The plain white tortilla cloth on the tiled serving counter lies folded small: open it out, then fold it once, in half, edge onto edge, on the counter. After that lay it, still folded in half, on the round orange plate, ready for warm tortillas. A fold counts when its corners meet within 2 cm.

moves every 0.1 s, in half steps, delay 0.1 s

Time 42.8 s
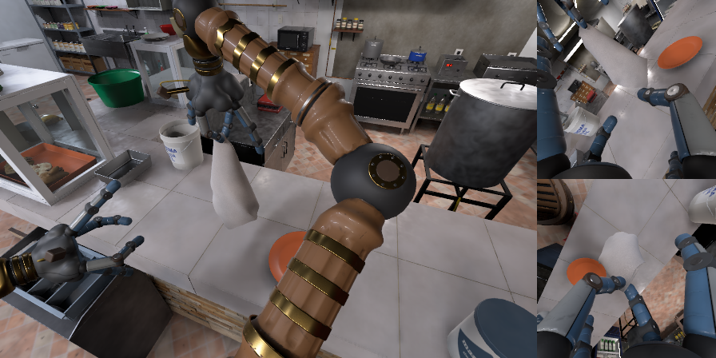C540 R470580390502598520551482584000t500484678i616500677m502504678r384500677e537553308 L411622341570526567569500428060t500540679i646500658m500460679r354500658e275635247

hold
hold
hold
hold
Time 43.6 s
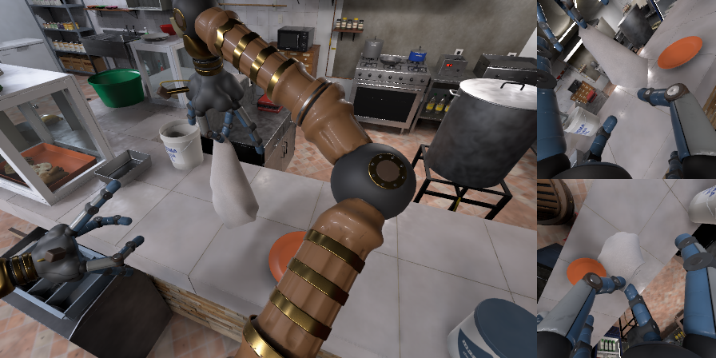C540 R470580390502598520551482584000t500484678i616500677m502504678r384500677e537553308 L411622341570526567569500428060t500540679i646500658m500460679r354500658e275635247

hold
hold
hold
hold
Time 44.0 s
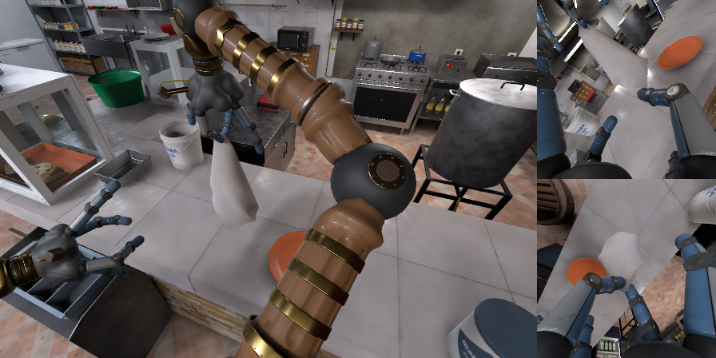C540 R470580390502598520551482584000t500485678i616500677m502504678r384500677e537553308 L411622341570526567569500428060t500540679i646500658m500460679r354500658e275635247

hold
hold
hold
hold
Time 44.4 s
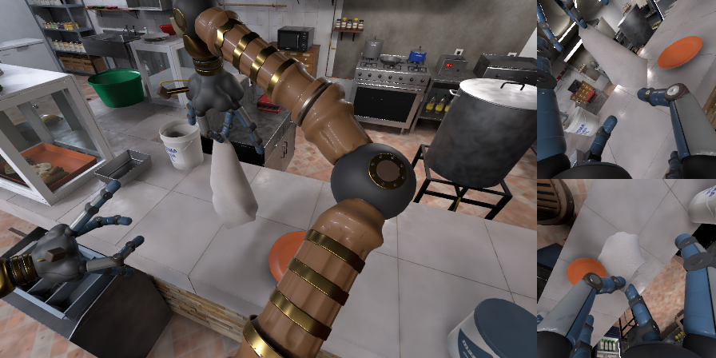C540 R470580390502598520551482584000t500485678i616500677m502504679r384500677e537553308 L411622341570526567569500428060t500540679i646500658m500460679r354500658e275635247

hold
hold
hold
hold
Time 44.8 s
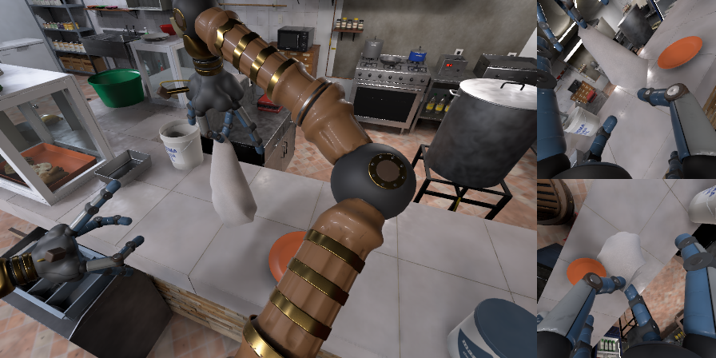C540 R470580390502598520551482584000t500485678i616500677m501504679r384500677e537553308 L411622341570526567569500428060t500540679i646500658m500460679r354500658e275635247

hold
Rm499482489
hold
hold
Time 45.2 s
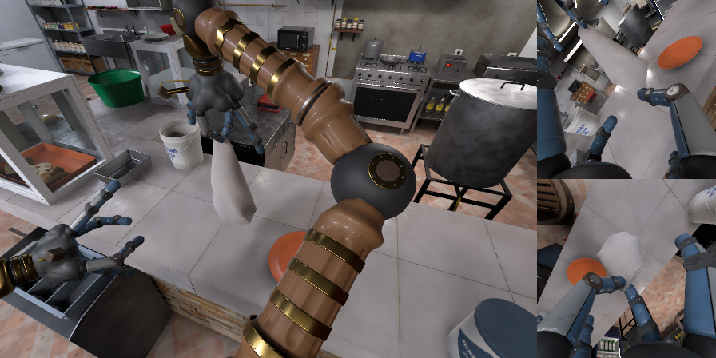C540 R470580390502598520551482584000t500485678i616500677m501504679r384500677e537553308 L411622341570526567569500428060t500540679i646500658m500460679r354500658e275635247

hold
hold
hold
hold
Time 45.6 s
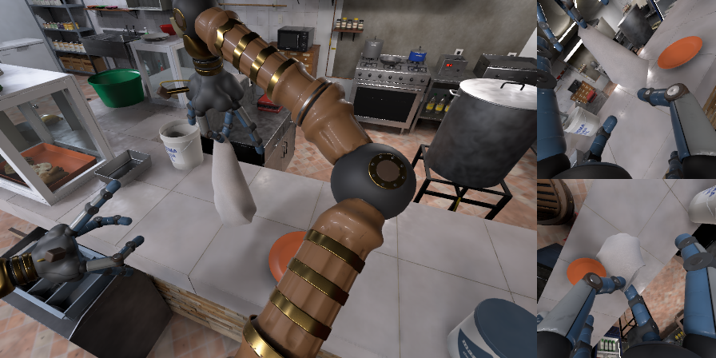C540 R470580390502598520551482584000t500485678i616500677m501504679r384500677e537553308 L411622341570526567569500428060t500540679i646500658m500460679r354500658e275635247

hold
hold
hold
hold
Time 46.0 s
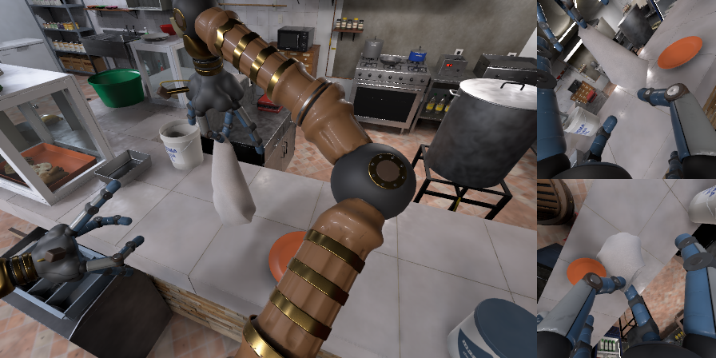C540 R470580390502598520551482584000t500485678i616500677m501504679r384500677e537553308 L411622341570526567569500428060t500540679i646500658m500460679r354500658e275635247

hold
hold
hold
hold
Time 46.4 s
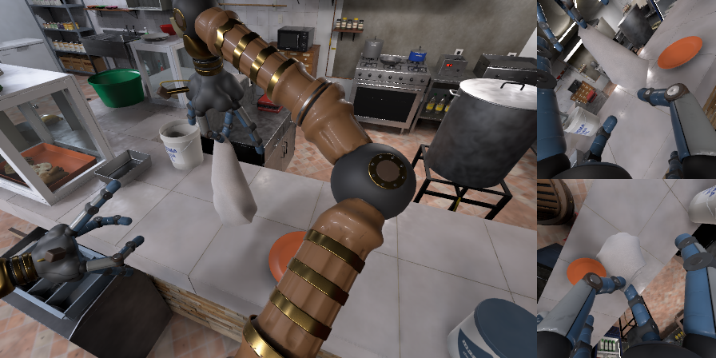C540 R470580390502598520551482584000t500485678i616500677m500504679r384500677e537553308 L411622341570526567569500428060t500540679i646500658m500460679r354500658e275635247

hold
hold
hold
hold
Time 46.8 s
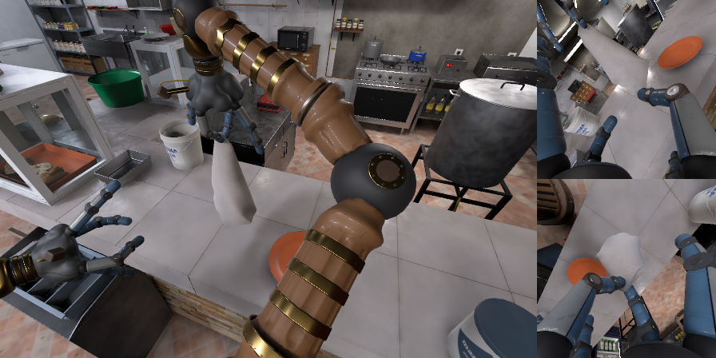C540 R470580390502598520551482584000t500485678i616500677m500504679r384500677e537553308 L411622341570526567569500428060t500540679i646500658m500460679r354500658e275635247

hold
hold
hold
hold
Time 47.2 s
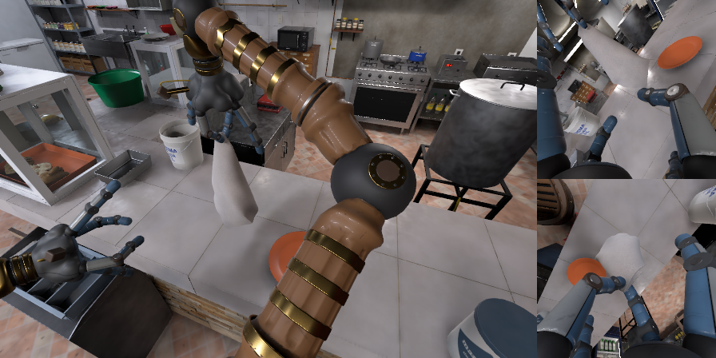C540 R470580390502598520551482584000t500485678i616500677m500504679r384500677e537553308 L411622341570526567569500428060t500540679i646500658m500460679r354500658e275635247

hold
hold
hold
hold
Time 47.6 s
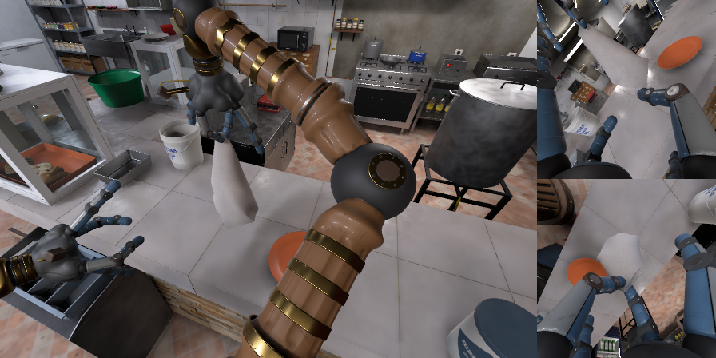C540 R470580390502598520551482584000t500485678i616500677m500504679r384500677e537553308 L411622341570526567569500428060t500540679i646500658m500460679r354500658e275635247

hold
hold
hold
hold
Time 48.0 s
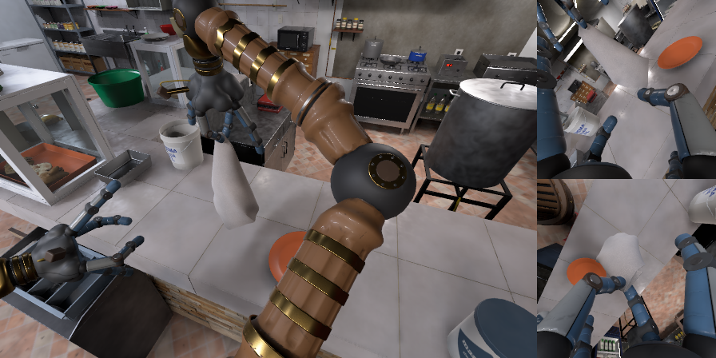C540 R470580390502598520551482584000t500485678i616500677m500504679r384500677e537553308 L411622341570526567569500428060t500540679i646500658m500460679r354500658e275635247

hold
hold
hold
hold
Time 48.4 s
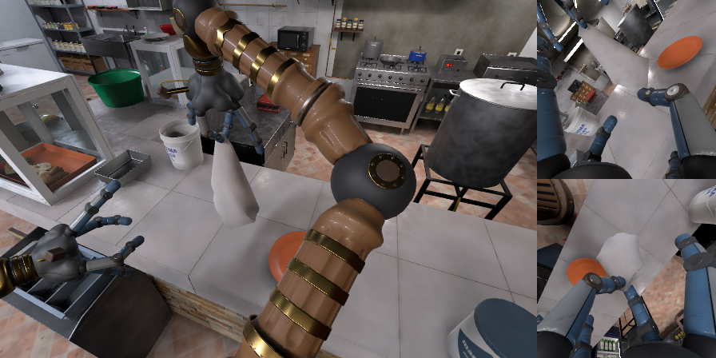C540 R470580390502598520551482584000t500485678i616500677m500504679r384500677e537553308 L411622341570526567569500428060t500540679i646500658m500460679r354500658e275635247

hold
hold
hold
hold
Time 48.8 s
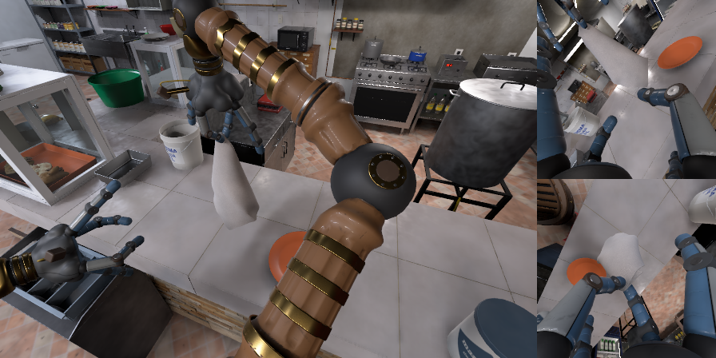C540 R470580390502598520551482584000t500485678i616500677m500504679r384500677e537553308 L411622341570526567569500428060t500540679i646500658m500460679r354500658e275635247

hold
hold
hold
hold
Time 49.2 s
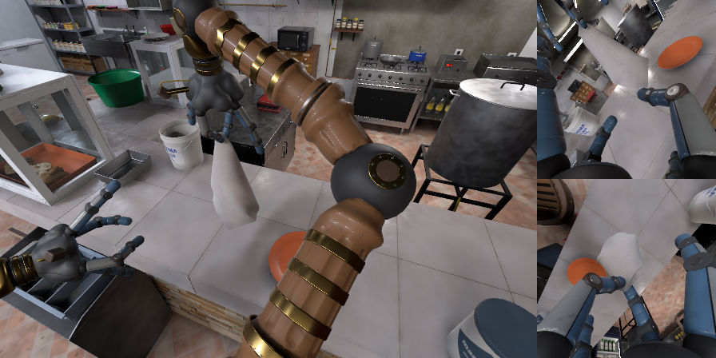C540 R470580390502598520551482584000t500485678i616500677m500504679r384500677e537553308 L411622341570526567569500428060t500540679i646500658m500460679r354500658e275635247

hold
hold
hold
R494486494503492500500 L510508507504506501500
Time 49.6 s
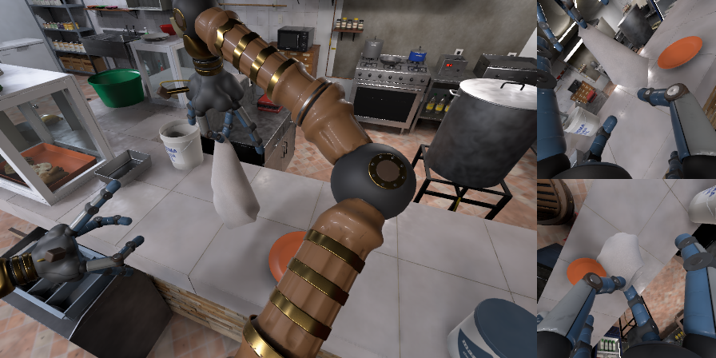C540 R470580390502598520551482584000t500485678i616500677m500504679r384500677e537553308 L411622341570526567569500428060t500540679i646500658m500460679r354500658e275635247

R493474493504482499500 L524520521511514503500
R491468494506478497500 L536530532516524504500
R490470496507480499500 L539534538516528504500
R491476494504484499500 L530528532514522503500
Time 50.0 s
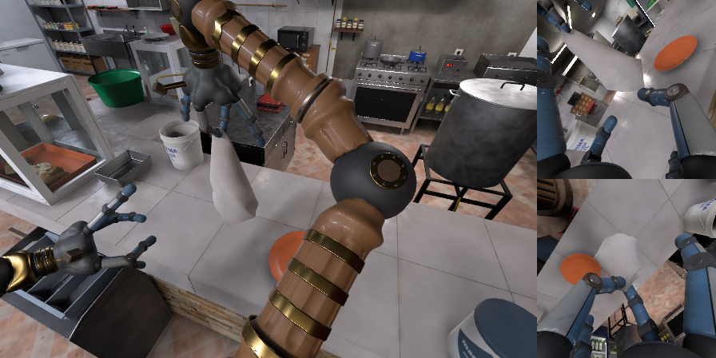C540 R469575390500597524540478589000t500485678i616500677m500504679r384500677e537552308 L418627347578523559559508419060t500540679i646500657m500460679r354500658e276631250

R496484493504490499500 L520518520510514501500e512446528
R496486493504492499500 L516512513507510501500e509436525
R496486493503492500500 L517512511506512503500e517406534
R496484496503492500500 L516514513506512503500e523376537
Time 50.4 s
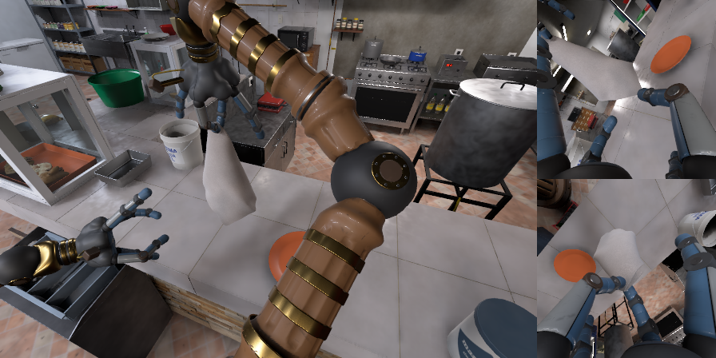C540 R468571390499596527532475592000t500485678i616500677m500504679r384500677e537552307 L424632352584520551549515414060t500540679i646500657m500460679r354500658e278618256

R497486497503490500500 L516516518509510503500e543352545
R496486496503490500500 L519516521509512503500e560354548
R496482496503490500500 L524514518509514503500e571384547
R494482494503490497500 L523516520510514504500e565430542
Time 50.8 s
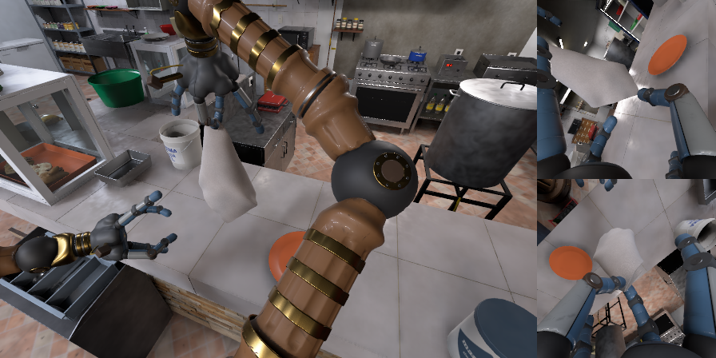C540 R467568390496596528525473593000t500484678i616500677m500504679r384500677e537551307 L428636357588518544540521411060t500540679i646500657m500460679r354500658e286591265

R491480494504486499500 L526522525513518504500e575450546
R489472494506482500500 L534530534516524504500e597464558
R491470494507480499500 L540532536514526506500e597490558
R493470496506478497500 L536528532513520504500e578508546
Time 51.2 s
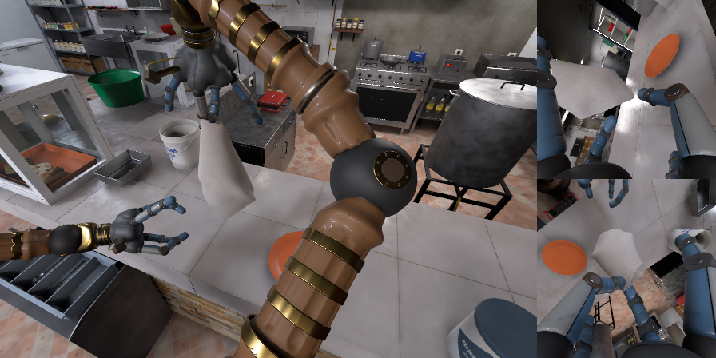C540 R465563390493595532511469594000t500484678i616500677m500504679r384500677e536550307 L436642365594517528522533408060t500540679i646500657m500460679r354500658e307578278

R494476494504484499500 L523520520510512504500e555512532
R493486493503492500500 L509506506
hold
L497496494500500500500
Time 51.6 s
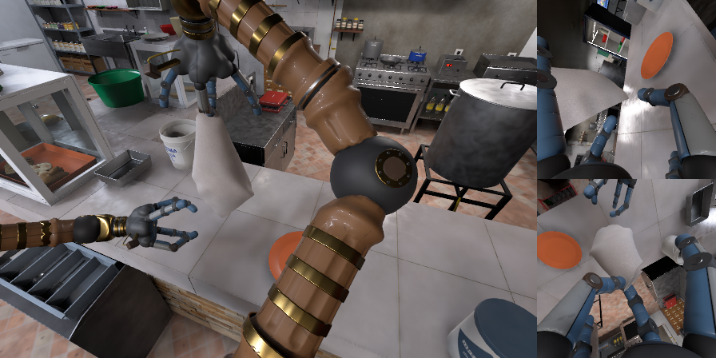C540 R465560390491594533503467594000t500484678i616500677m500504679r384500677e536550307 L439645368596517524516537408060t500540679i646500657m500460679r354500658e314579282

R499498496
hold
hold
hold
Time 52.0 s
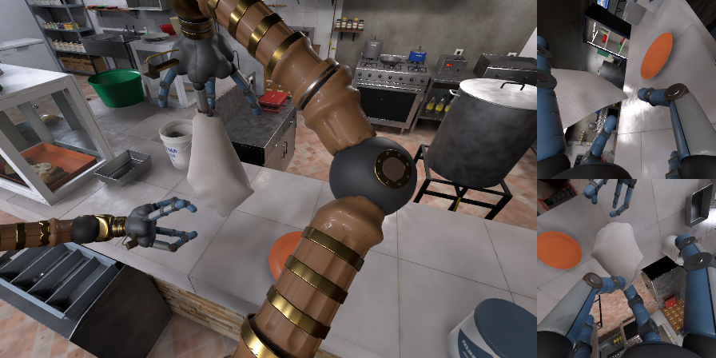C540 R465560390491594533503467594000t500484678i616500677m501504679r384500677e536550307 L439645368596517523516537408060t500540679i646500657m500460679r354500658e314579282

R499498496
R499498496
L499498496
hold
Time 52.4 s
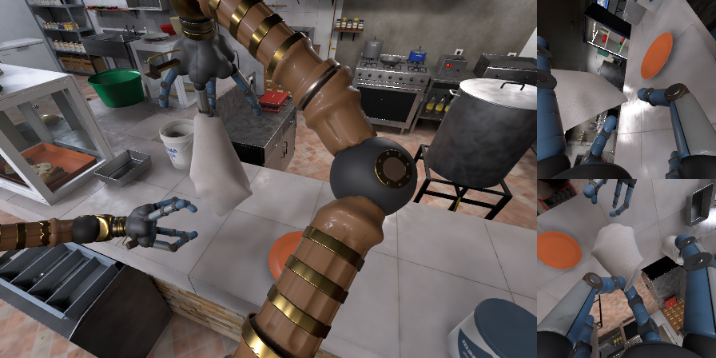C540 R465560390491594533503467594000t500484678i616500677m501503679r384500677e536550307 L439645368596517523516537408060t500540679i646500657m500460679r354500658e314579282

hold
hold
hold
hold
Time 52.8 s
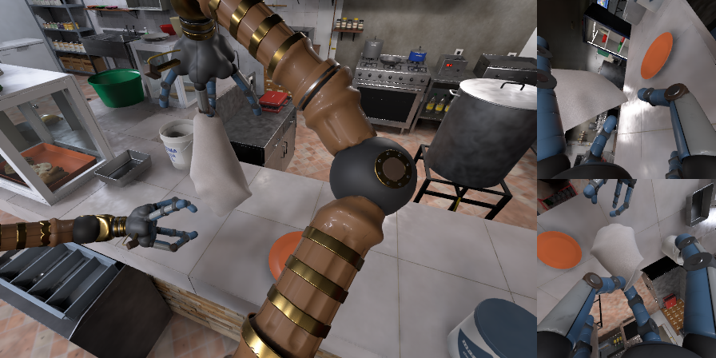C540 R465560390491594533503467594000t500484678i616500677m501503678r384500677e536550307 L440645368596517523516537408060t500540679i646500657m500460679r354500658e314579282

hold
hold
hold
hold
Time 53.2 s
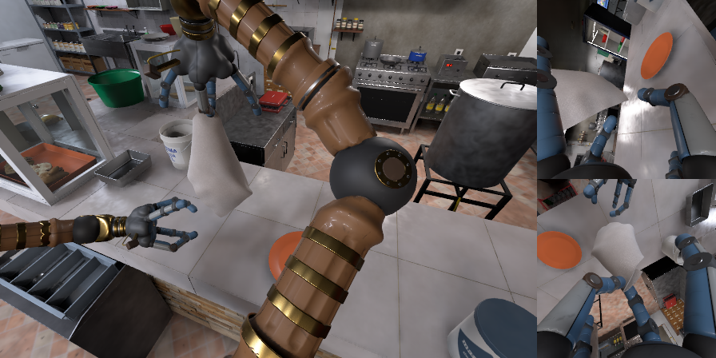C540 R465560390491594533503467594000t500484678i616500677m501503678r384500677e536550307 L439645368596517523516537408060t500540679i646500657m500460679r354500658e314579282

hold
hold
hold
hold
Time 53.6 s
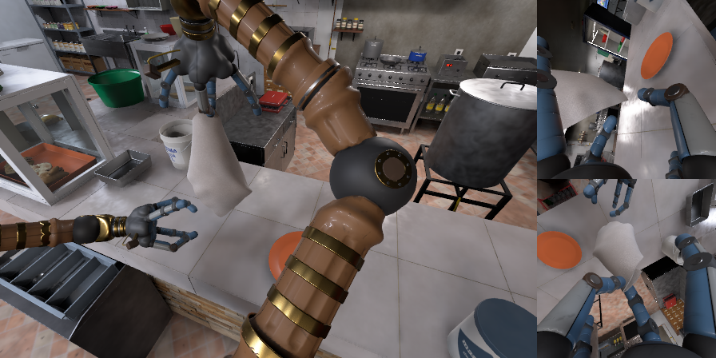C540 R465560390491594533503467594000t500484678i616500677m501503678r384500677e536550307 L440645368596517523516537408060t500540679i646500657m500460679r354500658e314579282

hold
hold
hold
hold
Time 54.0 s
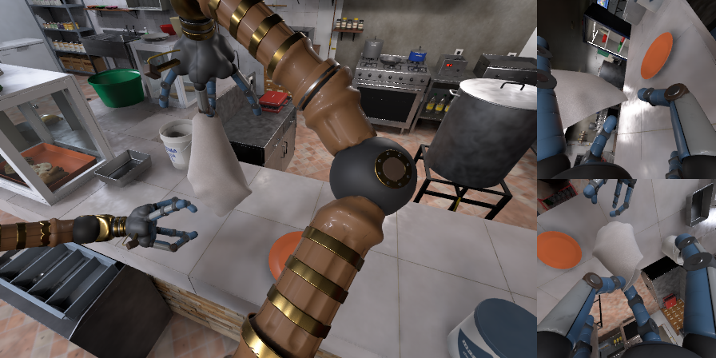C540 R465560390491594533503467594000t500484678i616500677m501503678r384500677e536550307 L440645368596517523516537408060t500540679i646500657m500460679r354500658e314579282

hold
hold
hold
hold
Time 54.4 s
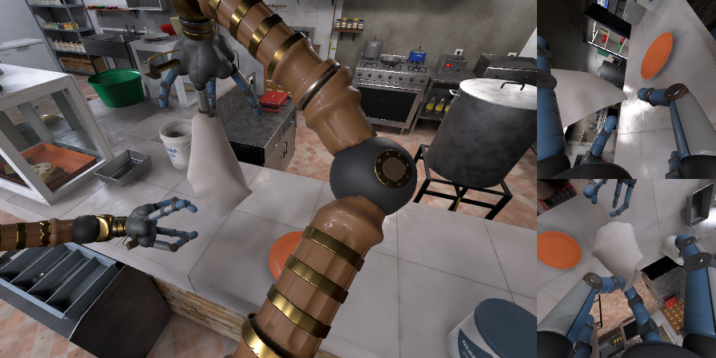C540 R465560390491594533503467594000t500484678i616500677m501503678r384500677e536550307 L440645368596517523516537408060t500540679i646500657m500460679r354500658e314579282

hold
hold
hold
hold
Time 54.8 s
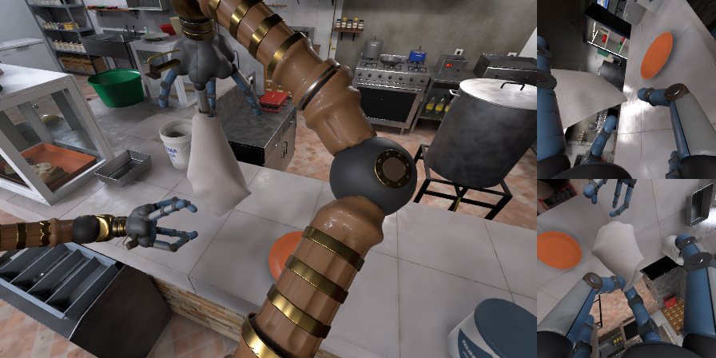C540 R465560390491594533503467594000t500484678i616500677m501503678r384500677e536550307 L440645368596517523516537408060t500540679i646500657m500460679r354500658e314579282

hold
hold
hold
hold
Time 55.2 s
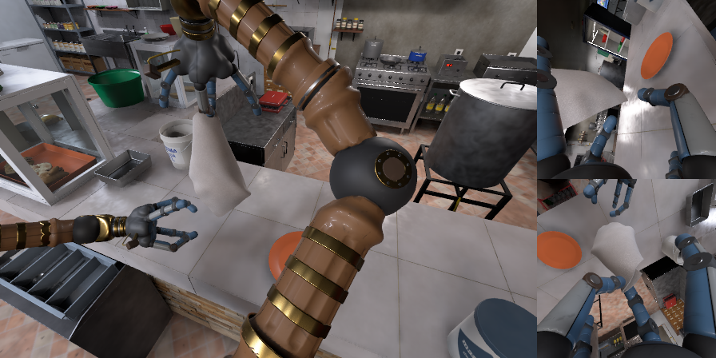C540 R465560390491594533503467594000t500484678i616500677m501503678r384500677e536550307 L440645368596517523516537408060t500540679i646500657m500460679r354500658e314579282

hold
hold
hold
hold
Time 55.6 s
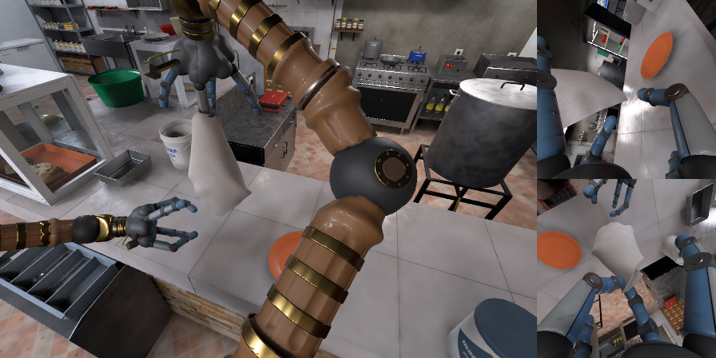C540 R465560390491594533503467594000t500484678i616500677m501503678r384500677e536550307 L440645368596517523516537408060t500540679i646500657m500460679r354500658e314579282

hold
hold
hold
hold
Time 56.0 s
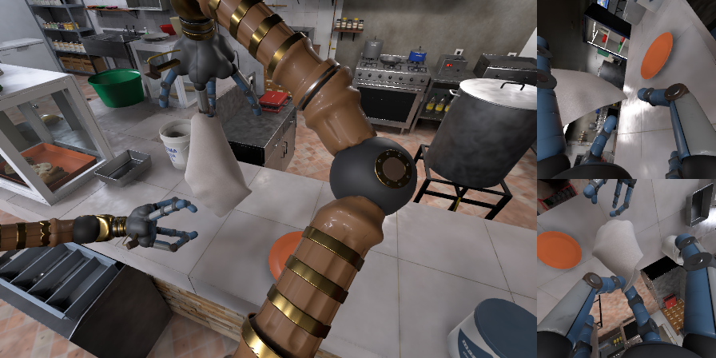C540 R465560390491594533503467594000t500484678i616500677m501503678r384500677e536550307 L440645368596517523516537408060t500540679i646500657m500460679r354500658e314579282

L513498507
L527500518
L537502522
L538502521
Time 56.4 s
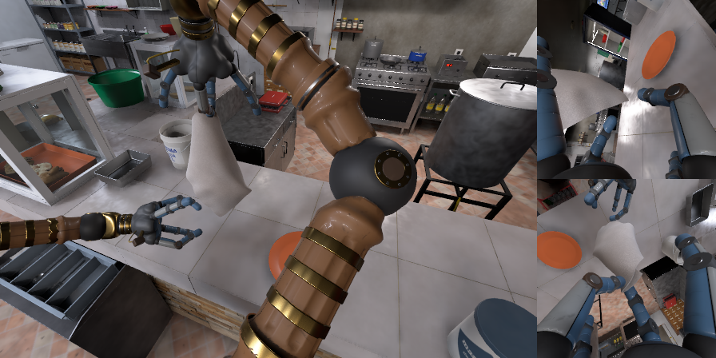C540 R465560390492594533503467594000t500484678i616500677m501503678r384500677e536550307 L444646371596517523515537408060t500540679i646500657m500460679r354500658e317580284

L534500514
L530500510
L528498505
R497496494 L530498504
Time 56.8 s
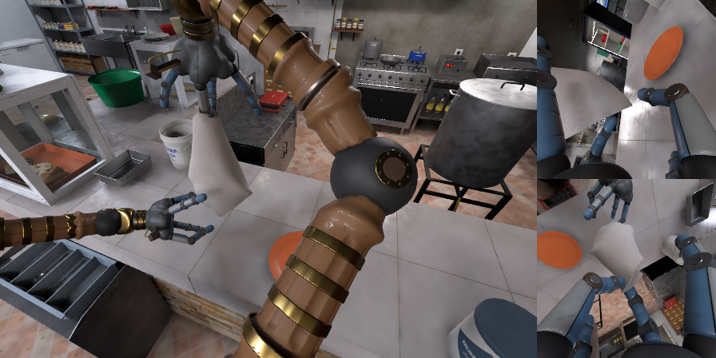C540 R465560390491594533503467594000t500484678i616500677m501503678r384500677e536550307 L452646375596517523515537408060t500540679i646500657m500460679r354500658e325583287

L530500504
L530500504
L516498501
hold
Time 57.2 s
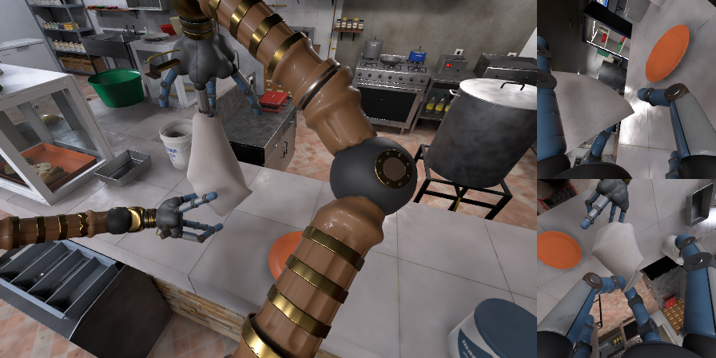C540 R465560390491594533503467594000t500484678i616500677m501503678r384500677e536550307 L458647377596517523515537408060t500540679i646500657m500460679r354500658e330585289

hold
hold
hold
L501498496
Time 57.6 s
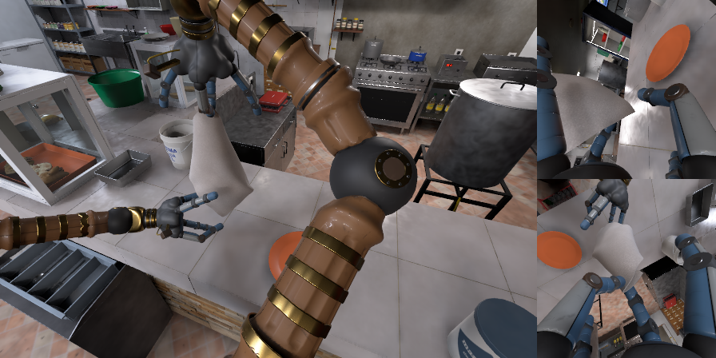C540 R465560390491594533503467594000t500484678i616500677m501503678r384500677e536550307 L458646377596517523516537408060t500540679i646500657m500460679r354500658e330585289

hold
hold
hold
hold
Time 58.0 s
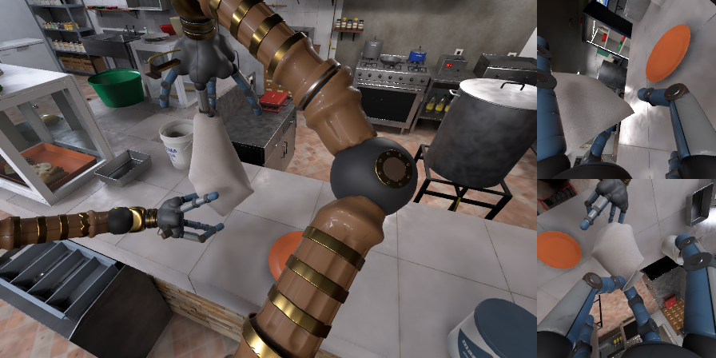C540 R465560390491594533503467594000t500484678i616500677m501503678r384500677e536550307 L458647377596517523516537408060t500540679i646500657m500460679r354500658e331585289

hold
Lt500495499m500503500
Lt500494499m500505500
Lt500494500
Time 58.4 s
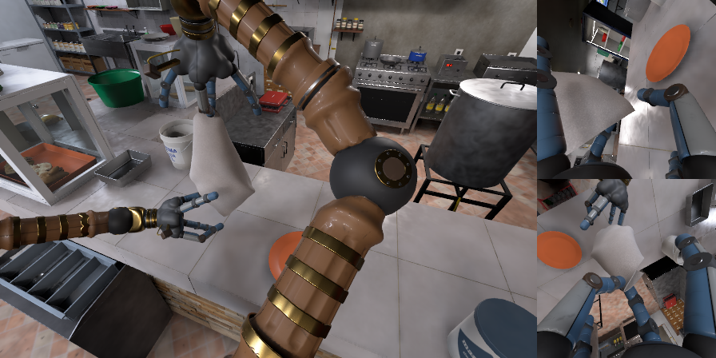C540 R465560390491594533503467594000t500484678i616500677m502503678r384500677e536550307 L458647377596517523516537408057t500538679i646500657m500461679r354500658e331585289

Lt500495500m500505500
Lt500496500m500505500
Lt500495500m500505500
Lt500495500m500505500
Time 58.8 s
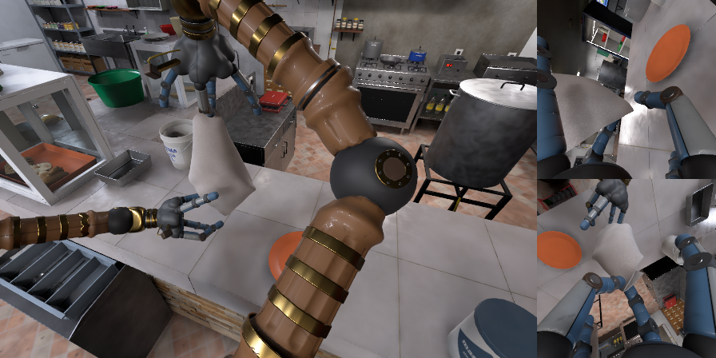C540 R465560390491594533503467594000t500484678i616500677m502503678r384500677e536550307 L458647377596517523516537408043t500531679i646500657m500468679r354500658e331585289

Lt500495500m500505500
Lt500495500m500505500
Lt500495500m500505500
Lt500495500m500505500
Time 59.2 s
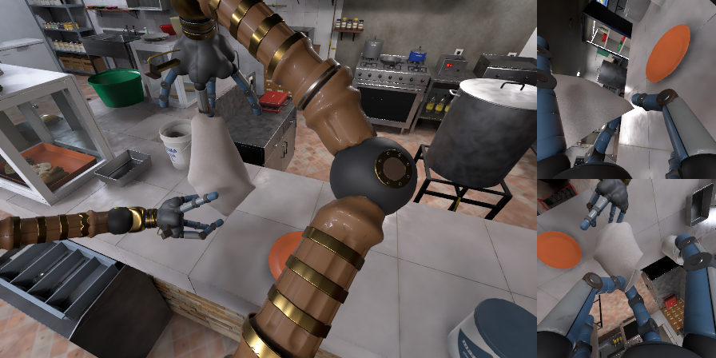C540 R465560390491594533503467594000t500484678i616500677m502503678r384500677e536550307 L458647377596517523516537408033t500525679i646500657m500473679r354500658e331585289

Lt500495500m500505500
Lt500495500m500506500
Lt500495500m500506500
Lt500495500m500506500
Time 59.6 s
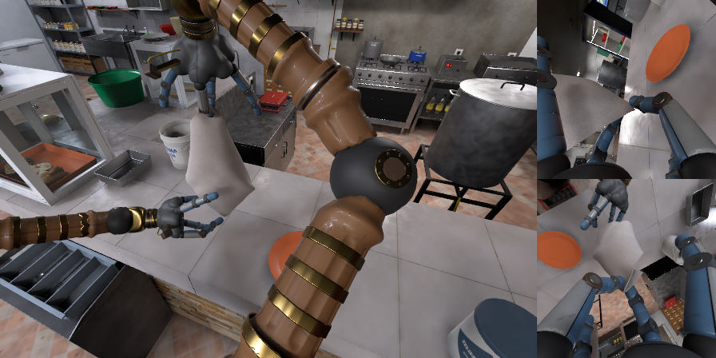C540 R465560390491594533503467594000t500484678i616500677m503503678r384500677e536550307 L458647377596517523516537408021t500519679i646500657m500479679r354500658e331585289

Lt500495500m500506500
Lt500495500m500506499
Lt500495500m500506499
Lt500495500m500506500
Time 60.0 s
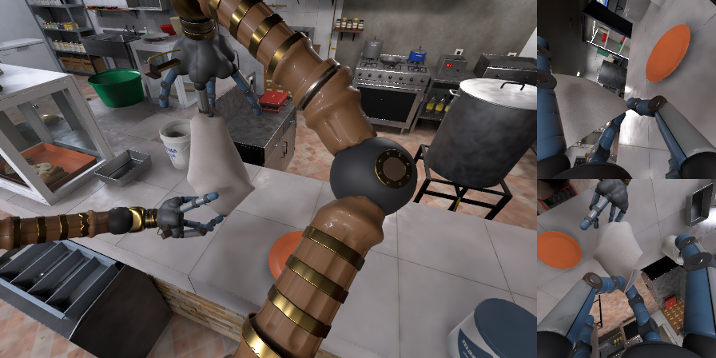C540 R465560390491594533503467594000t500484678i616500677m503503678r384500677e536550307 L458647377596517523516537408008t500513679i646500657m500485679r354500658e331585289

Lt500495500m500505500
Lt500495500m500505500
Lt500494499m500507501
Lt500493500m500508500
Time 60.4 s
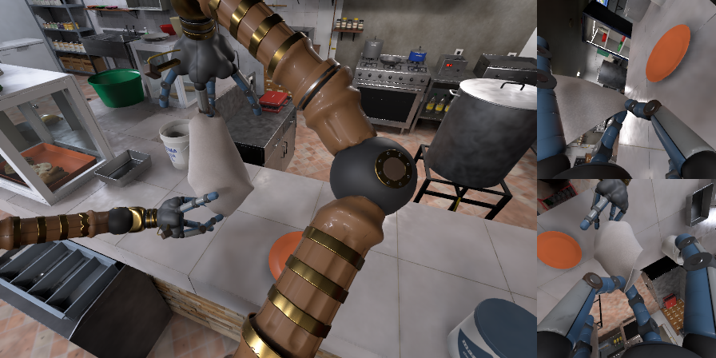C540 R465560390491594533503467594000t500484678i616500677m503503678r384500677e536550307 L458647377596517523516537408000t500509680i646500657m500489681r354500658e331585289

Lm500510499
Lt500490495i498500502m500515494r502500501
Lt500485491i493500506m500523488r505500505
Lt500481489m500528485r508500506
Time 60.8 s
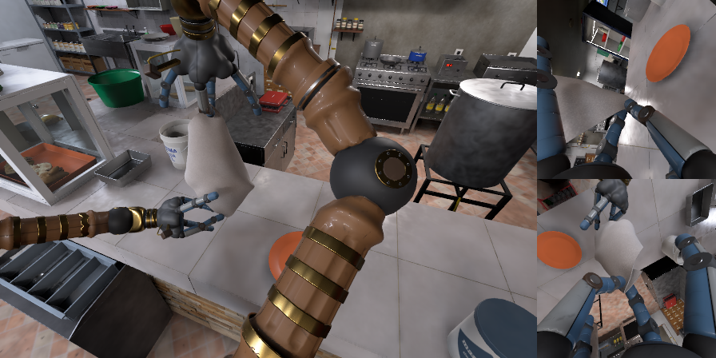C540 R465560390491594533503467594000t500484678i616500677m503503678r384500677e536550307 L458647377596517523516537408000t500509682i645500658m500491683r356500659e331585289

Li492500506r508500506
Li492500506r508500506
Li492500506r508500506
Li492500505r508500505
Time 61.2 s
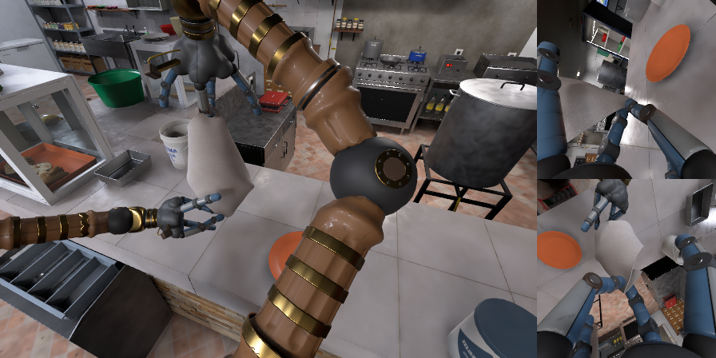C540 R465560390491594533503467594000t500484678i616500677m503503678r384500677e536550307 L458647377596517523516537408000t500509683i636500666m500493682r364500666e331585289

Li492500505r508500505
Li492500505r508500505
L497496494i492500505r508500505
L496496496i491500505r509500505
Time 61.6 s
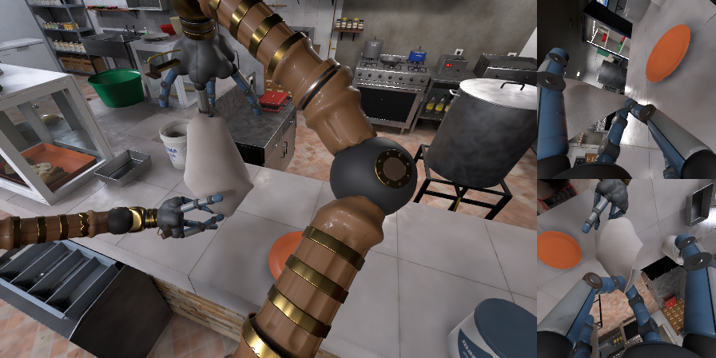C540 R465560390491594533503467594000t500484678i616500677m503503678r384500677e536550307 L458647377596517523516537408000t500509683i626500672m500493682r374500672e331585289

Li494500503
Li496500502r505500502
Li497500501r504500502
Li497500501
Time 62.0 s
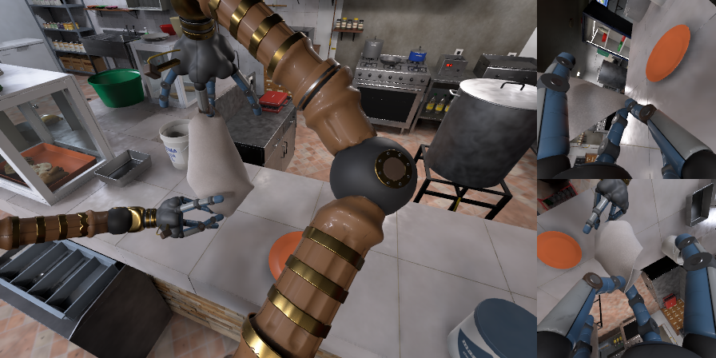C540 R465560390491594533503467594000t500484678i616500677m503503678r384500677e536550307 L458646377596517523516537408000t500509683i619500676m500493682r382500676e330585289

hold
Li498500501
hold
hold
